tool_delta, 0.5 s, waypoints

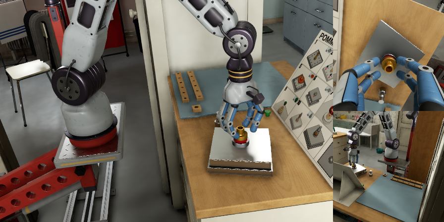R 152 505 773, 1 100 -2, -92 0 -40, 37, tips 18 -27 146, 18 26 146, -18 26 146, -18 -27 146. Base. Camera 600, -5 48 87, 99 11 0

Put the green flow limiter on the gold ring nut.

R452486461511529429498t500501501i500499500m500499501r500502501 B500500500
